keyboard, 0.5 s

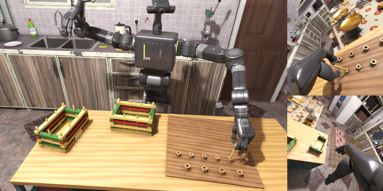R -396 303 1163, 0 100 0, -39 0 -92, 96, tips 15 -12 123, 21 106 124, 4 106 125, -13 107 122, -28 104 102. L 447 675 641, 0 100 0, -7 0 100, 25, tips 15 -27 124, 24 -66 125, 6 -67 125, -10 -40 66, -22 -39 59. Base. Camera 806, 1 54 84, 100 -2 0

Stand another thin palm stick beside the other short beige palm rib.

L> x11 thumb 0 -6 0 index 0 6 0 middle 0 8 0
